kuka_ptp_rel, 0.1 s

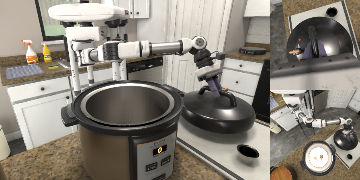R joints -39 103 -94 62 -108 74 60, 553 700 153, 42 41 -81, 70 -71 1, 21. Torso joints 662. Camera 1226 447 436, -91 -13 -38, -14 99 -1

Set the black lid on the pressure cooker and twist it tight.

PTP_REL {A1 0.40, A2 1.65, A3 1.13, A4 -0.63, A5 1.31, A6 1.32, A7 -1.51}
GRIP(0.0)
